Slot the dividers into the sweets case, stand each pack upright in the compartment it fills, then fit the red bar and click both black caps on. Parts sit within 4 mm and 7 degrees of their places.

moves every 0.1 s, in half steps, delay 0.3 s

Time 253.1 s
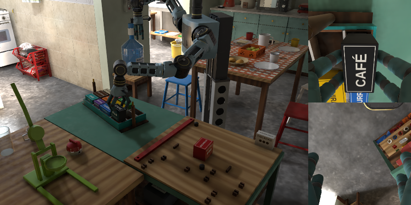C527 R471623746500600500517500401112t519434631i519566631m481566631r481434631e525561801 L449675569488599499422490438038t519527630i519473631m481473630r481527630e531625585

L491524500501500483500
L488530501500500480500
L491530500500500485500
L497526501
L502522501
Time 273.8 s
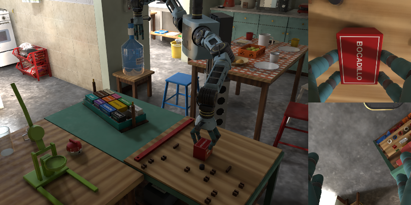C527 R471623746500600500517500401112t519434631i519566631m481566631r481434631e525562801 L548681501500600500419500559050t519533630i519466631m481467631r481533631e577605569

L431442568497544501500
L410444585497556501500
L397446595497564501500
L393448599497568501500
L392448601499568502500t500485497i500525493m500525493r500476494
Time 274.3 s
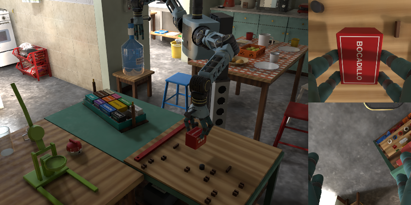C527 R472623746500600500517500401112t519434631i519566631m481566631r481434631e525562801 L536669511500600498436502577050t519533630i519466631m481467631r481533631e582594570

L391448603499568502500
L391448603498570504500
L391448603498570504500
L392448601498570504500
L392448601498568504500e423592492
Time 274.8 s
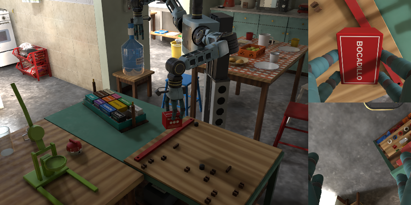C527 R471623746500600500517500401112t519434631i519566631m481566631r481434631e525562801 L510657535498600496488504599050t519533630i519467631m481467631r481533631e581595570

L390448600498568504500e403592503
L390448602498568504500
L390456602500568504500
L391468603500568504500e387534529
L402480594500562504500e402510529
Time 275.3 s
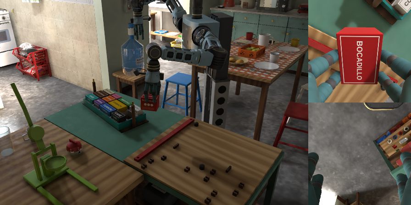C527 R471623746500600500517500401112t519434631i519566631m481566631r481434631e525561801 L488647554494600496534506594050t519533630i519467631m481467631r481533631e564612569

L416490581498554504500e417502529
L437512560500542504500e441506524
L457538542500530504500e466518518
L475572526500518504500
L487596514499510502500
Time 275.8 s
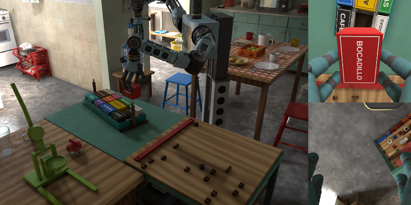C527 R471623747500600500517500401112t519434631i519566631m481566631r481434631e525562801 L466644573491600500572507569050t519533630i519467631m481467631r481533631e543616575

L494600508
L498592505502502501500
L500574504501502503500
L501556503
L502532501
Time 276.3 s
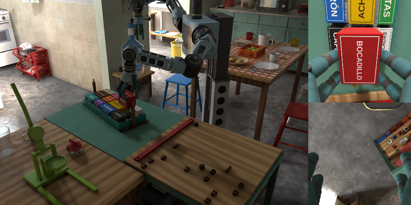C527 R471623746500600500517500401112t519434631i519566631m481566631r481434631e525562801 L462664576490600501578507562050t519533630i519467631m481467631r481533631e543623577

hold
hold
hold
hold
hold
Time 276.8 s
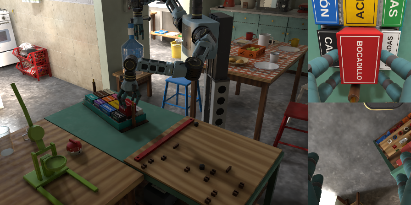C527 R471623746500600500517500401112t519434631i519566631m481566631r481434631e525562801 L462670576489599501578508562050t519533630i519467631m481467631r481533631e544625577

hold
L504498500
hold
hold
L502498501
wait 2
L502502501501500503500
L503506499
L503512499503500503500
L504512500
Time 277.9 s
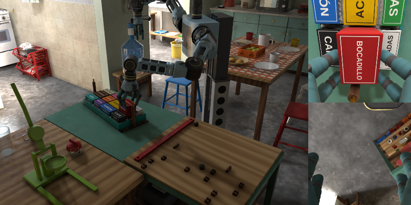C527 R471623746500600500517500401112t519434631i519566631m481566631r481434631e525562801 L462670576489599501578508562050t519533630i519467631m481467631r481533631e544625577

L509510500
L513506501500500500500
L509510500500500496500
L502514501498500490500
L490518502498500486500
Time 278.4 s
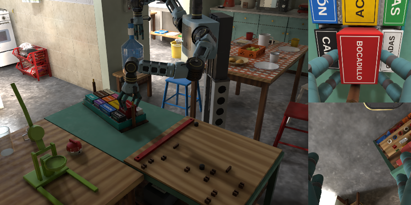C527 R471623746500600500517500401112t519434631i519566631m481566631r481434631e525562801 L463673576488599502578508562050t519533630i519467631m481467631r481533631e546625576

L486518502498500484500
L489514504499500487500
L497510503
hold
hold
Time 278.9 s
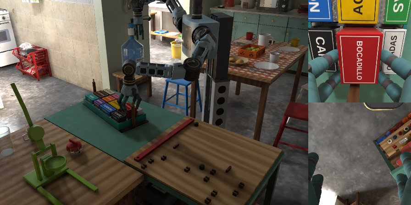C527 R471623746500600500517500401112t519434631i519566631m481566631r481434631e525562801 L462677576497600502578502562050t519533630i519467631m481467631r481533631e539627580

hold
hold
Lt500488498i500519496m500519496r500482496
Lt500496499i500507499m500506499r500494499
L502496501t500501500i500499500m500499500r500501500
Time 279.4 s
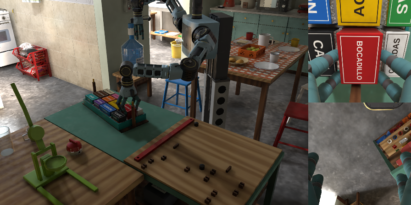C527 R471623746500600500517500401112t519434631i519566631m481566631r481434631e525562801 L461678576499600501578500562050t519533630i519467631m481467631r481533631e539627580

L502492501t500503500i500497500m500497500r500503500
L504478502t500505500i500495500m500495500r500505500
L504458500500498500500t500506500i500495500m500495500r500506500
L511430494500492500500r500504500
L516416489500486500500t500502501i500498500m500498500
L515434491
L509464495500494500500
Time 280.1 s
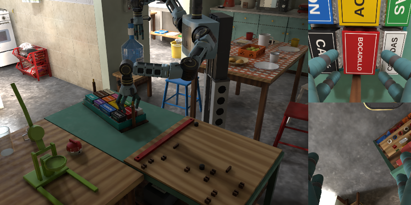C527 R471623746500600500517500401112t519434631i519566631m481566631r481434631e525562801 L462672576498600501577501563064t519540630i519460631m481460631r481540631e539625579

hold
hold
hold
L512484492500490500500t500494500i500506500m500506500r500494500
L523470482500476500500t500488500i500512500m500512500r500488500
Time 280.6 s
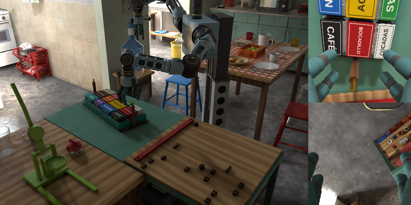C527 R471623746500600500517500401112t519434631i519566631m481566631r481434631e525562801 L463663574498600501574501567064t519540631i519460631m481460631r481540631e540622578

L539470465498460499500t500488500i500512500m500512500r500488500
L553482453498446499500t500497500i500505500m500505500r500495500
L564500445500436500500t500492498i500514497m500514497r500486497
L571514437501428498500t500496499i500505499m500505499r500496499
L573522434501424498500t500490498i500512497m500512497r500488497
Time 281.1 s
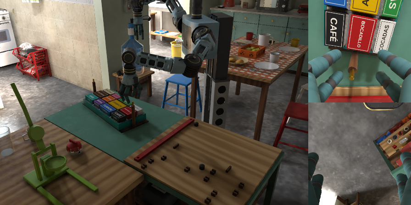C527 R471623747500600500517500401112t519434631i519566631m481566631r481434631e525562801 L469659569498600500559501581043t519529631i519470631m481470631r481530631e545620575

L573524434501424498500t500501501i500496501m500496501r500503501
L575524435500424500500
L575524435500424500500i500494502m500494502r500506502
L575524435501422498500
L575524435501422498500
